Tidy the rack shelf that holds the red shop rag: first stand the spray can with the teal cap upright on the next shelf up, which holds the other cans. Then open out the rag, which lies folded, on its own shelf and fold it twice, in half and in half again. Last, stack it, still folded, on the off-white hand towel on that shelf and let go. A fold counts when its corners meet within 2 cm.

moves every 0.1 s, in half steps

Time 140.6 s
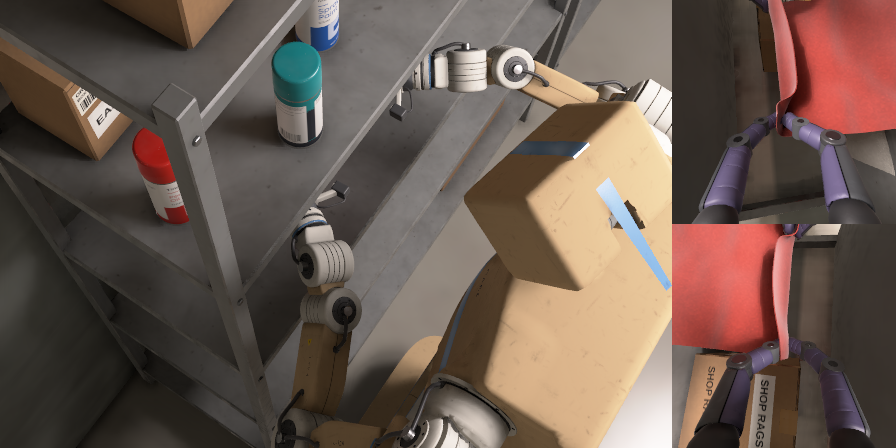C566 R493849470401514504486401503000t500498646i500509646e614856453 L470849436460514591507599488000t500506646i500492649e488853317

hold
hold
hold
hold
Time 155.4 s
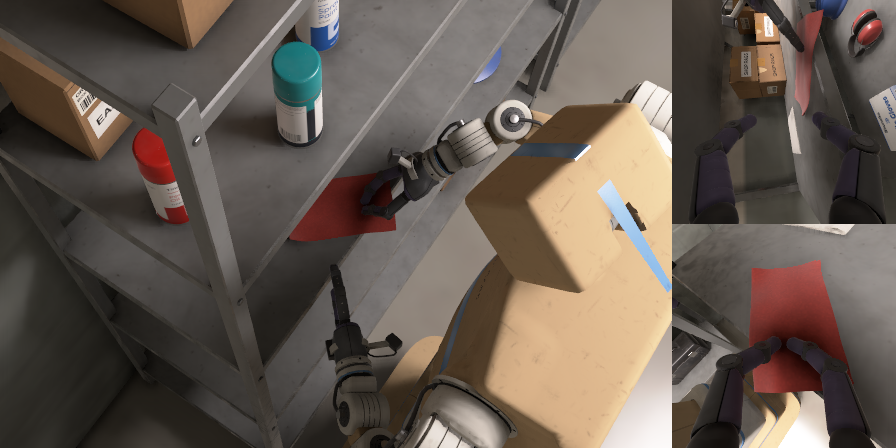C566 R512903436426565482495521598005t500489646i500511647e618862440 L497889392482514597503599486066t500542646i500459647e496855275

R488502439500524500500
R481502441500524500500
R476502441500526500500
R482502455499522499500
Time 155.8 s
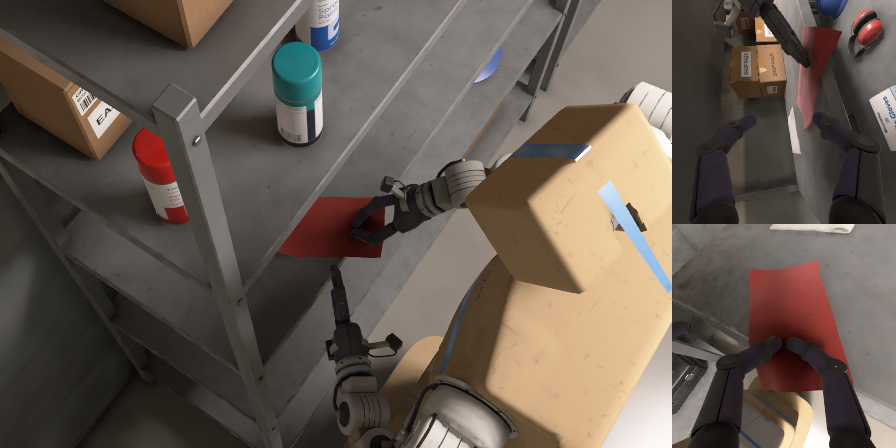C566 R507903424424565496512521597005t500489646i500511647e618866421 L497889392482514597503599486066t500542646i500459647e496855275

R494502478
R500502494500504500500
R503502500
hold
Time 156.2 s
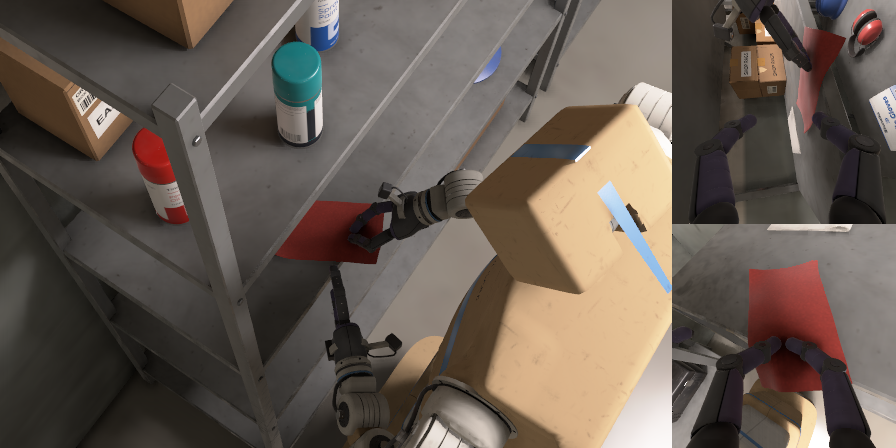C566 R506904422424565499517521596004t500489646i500510646e618867416 L497889392482514597503599487066t500542646i500459647e496855275

hold
R501502499500506500500
R498502496500518500500i500503501
R497502494500526500500
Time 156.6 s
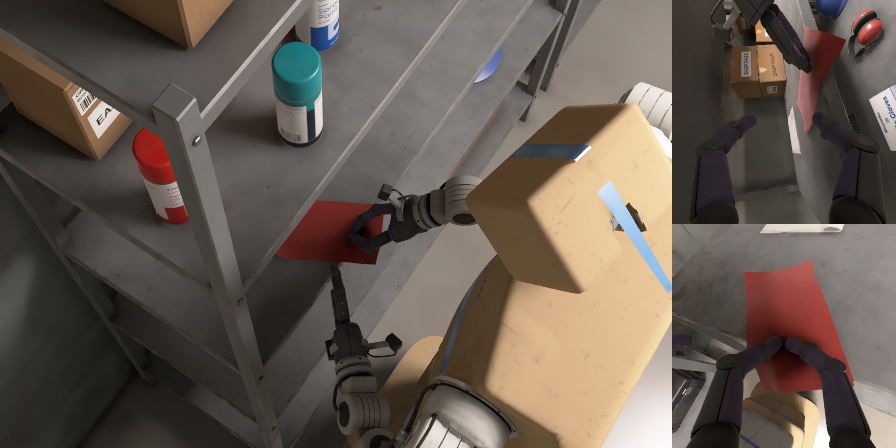C566 R506904422424565506525521594004t500489646i500510646e618867413 L497889392482514597503599486066t500542646i500459647e496855275

R498502496501530499500i500504501
R498502496501530499500
R498502496500530500500
R498502496500530500500i500504502
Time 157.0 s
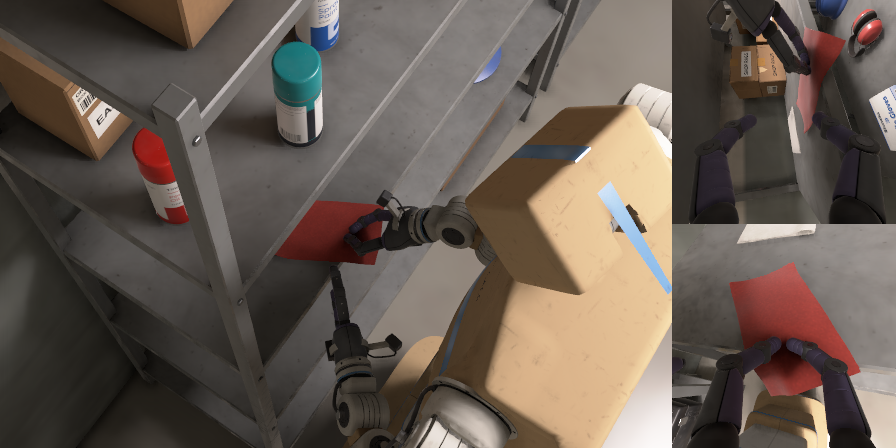C566 R505904422427565520542521588005t500489646i500510646e614866402 L497889392482514597503599487066t500542646i500459647e496855275

R498502496500530497500e463492457
R498504496500530497500e461496477
R499504499500522500500e472502501
R500504500500516500500e478502509
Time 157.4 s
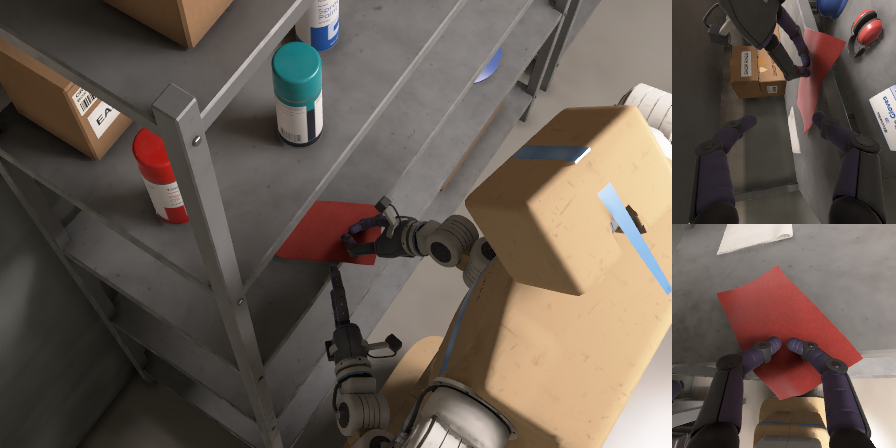C566 R504903421432565534559521578005t500489646i500511646e608865397 L497889392482514597503599487066t500542646i500459647e496855275

R501504501500512497500e479502508
R501502499499510499500e482502510
R503502500499508499500
hold
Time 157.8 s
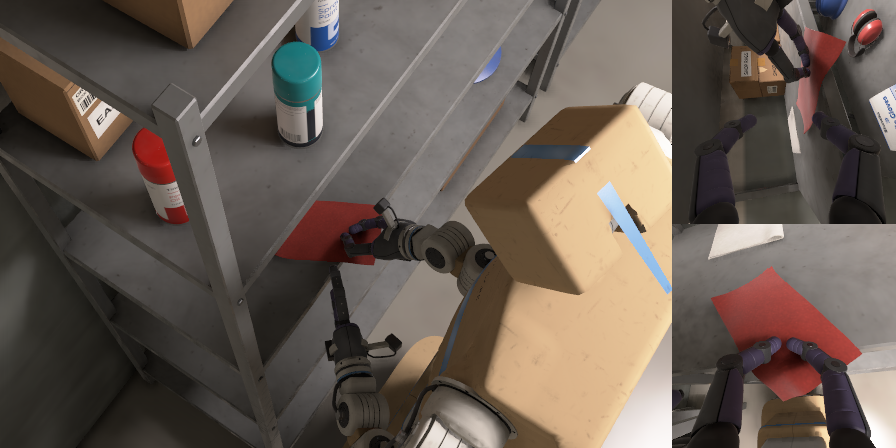C566 R504903421435566539565521573005t500489646i500510646e604865398 L497889392482514597503599487066t500542646i500459647e496855275

R503502500500502500500i500504502
hold
hold
R485478505499486499500
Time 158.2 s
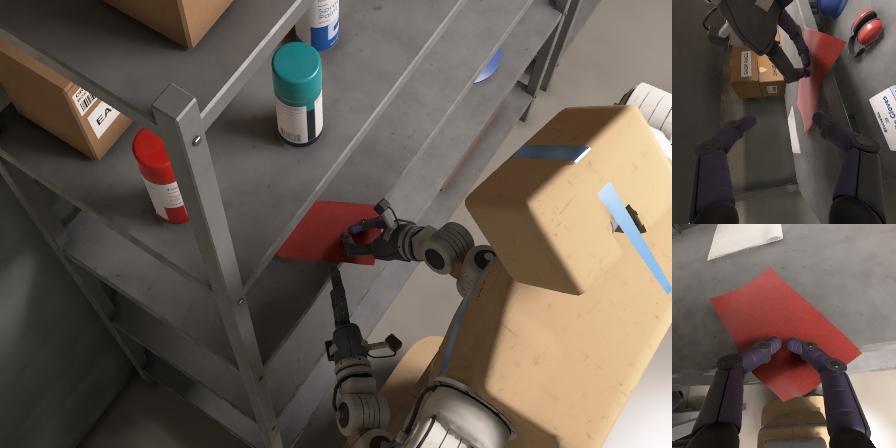C566 R504903421435566538564520574006t500489646i500511647e604865398 L497889392482514597503599487066t500542646i500459647e496855275

R463462507499472499500i500505502
R444470510499468501500i500501500
R431486509499466501500i500498499
R429494508499464501500i500497498
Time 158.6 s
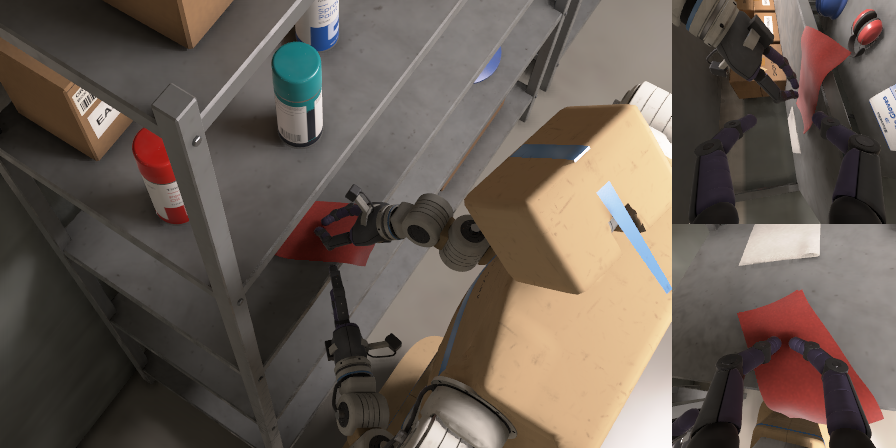C566 R490898423428566522545520587008t500489646i500513648e599866406 L497889392482514597503599487066t500542646i500459647e496855275

R429496508499464501500
R441504507499468501500
R451510506497472500500
R468520502497480500500
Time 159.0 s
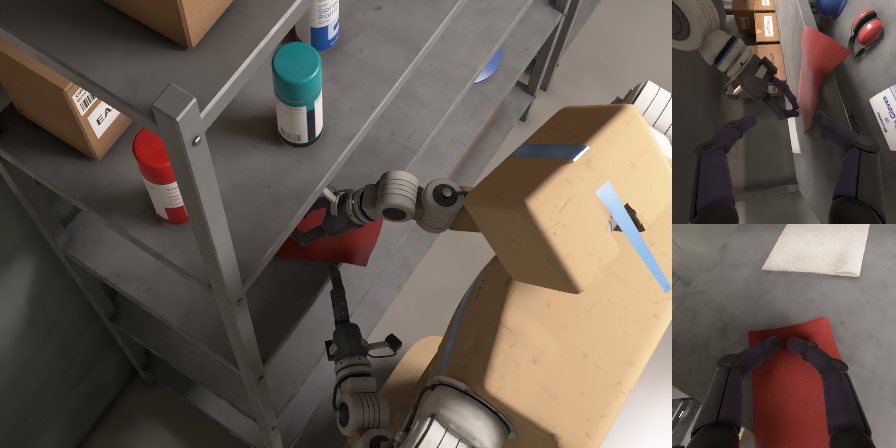C566 R477900424425566506525520595006t500489646i500511646e590865412 L497889392482514597503599487066t500542646i500459647e496855275

R483528500499486501500
R494518500
R500504500
Ri500501501
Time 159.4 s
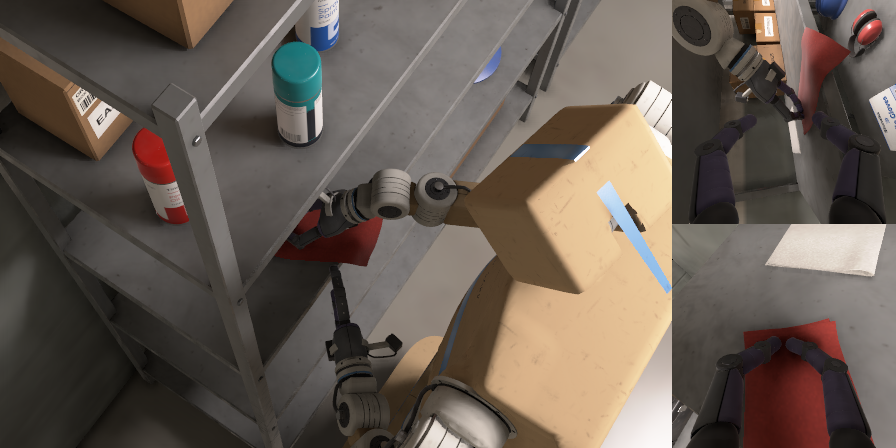C566 R475903424425566503521521596004t500489646i500510646e587865413 L497889392482514597503599487066t500542646i500459647e496855275

hold
Ri500502502
hold
Ri500503502
R503504500
Ri500504502
hold
Ri500505502
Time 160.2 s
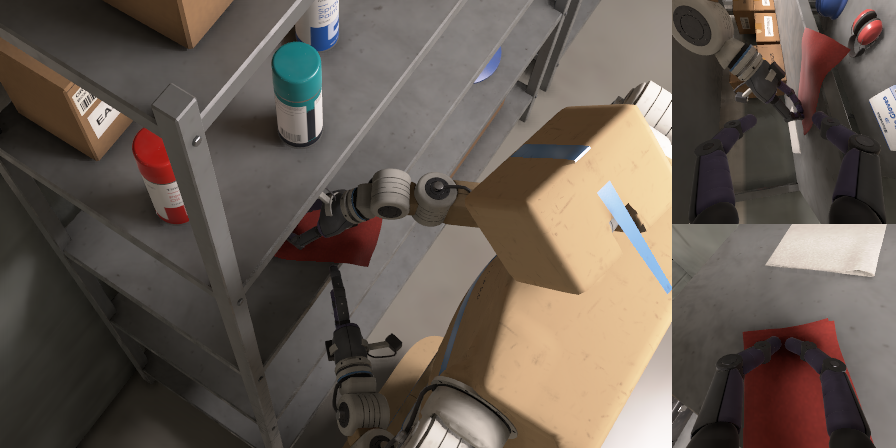C566 R475903424424565502521521596003t500489646i500509646e587865413 L497889392482514597503599487066t500542646i500459647e496855275

hold
R506502514499498499500i500506502
R512502531499496499500
R515504542499496499500
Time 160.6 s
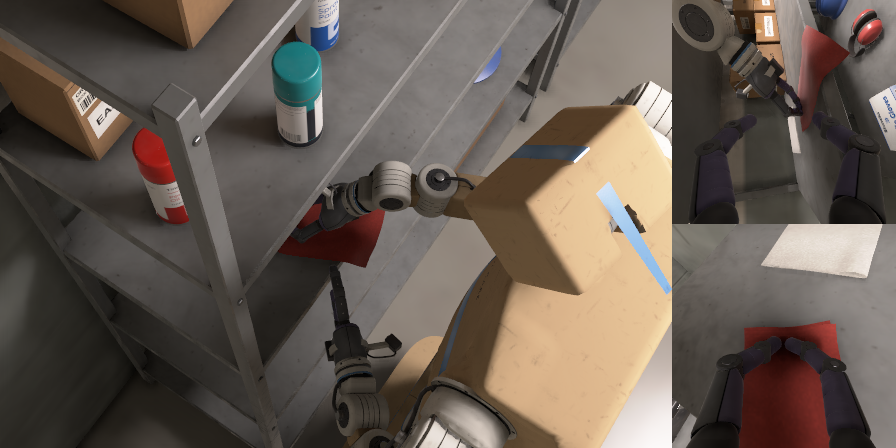C566 R476903428425566501519521596003t500489646i500509646e587865415 L496889392482514597503599487066t500542646i500459647e496855275

R517504543500496500500i500507503
R518502542500494500500
R521502542i500508503
R524504542499496499500i500509503
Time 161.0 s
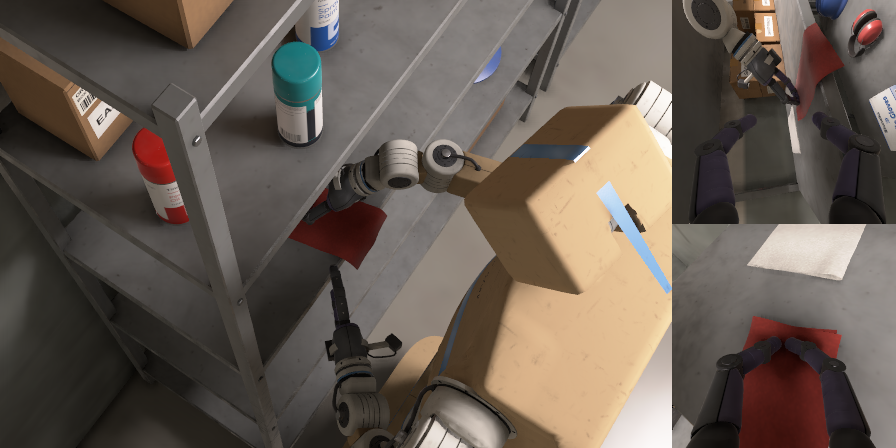C566 R479903436424565498516521597003t500489646i500509646e588865419 L497889392482514597503599487066t500542646i500459647e496855275

R524504539499496499500
R518502528i500509503
Ri500510503
hold
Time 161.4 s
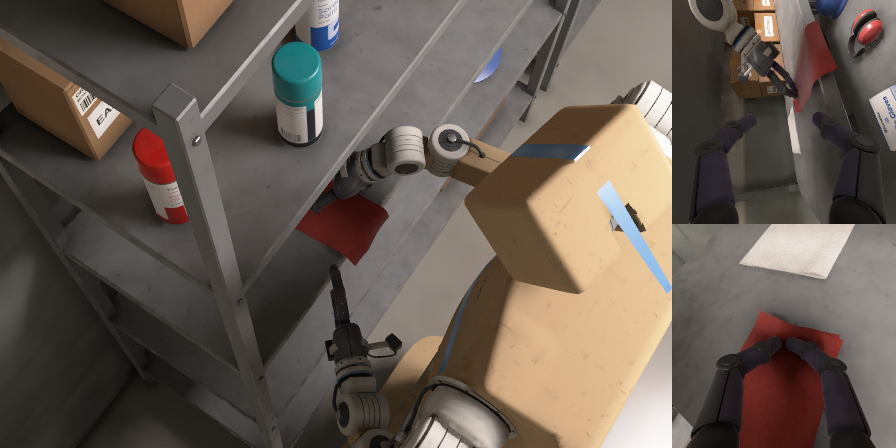C566 R482903441425566497514521597005t500489646i500511647e589865421 L497889392482514597503599487066t500542646i500459647e496855275

hold
R504504501i500509503
hold
R511504503
R517502502t500495500i500514502
R517490502503498500500t500483500i500527500
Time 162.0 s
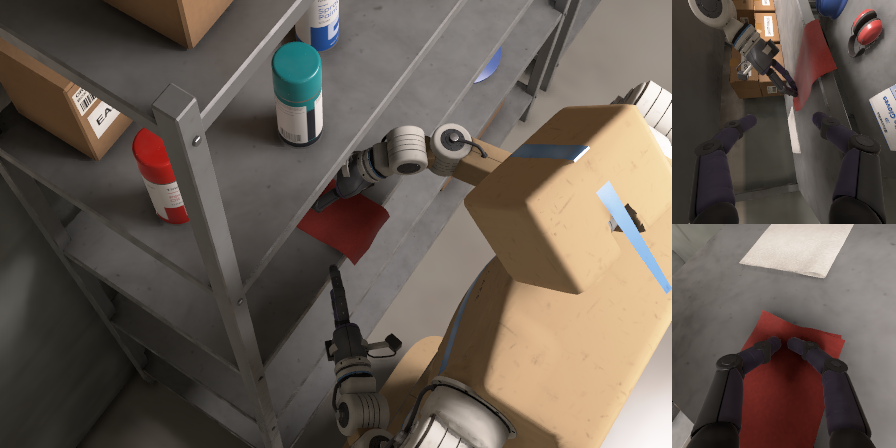C566 R483903441425566497514521597008t500488646i500513647e590865421 L497889392482514597503599487066t500542646i500459647e496855275

R517476502506498503500t500473500i500542497
R520466505514494505500t500476500i500541495
R526462505524488509500i500514498
R530470501530486512500i500495501
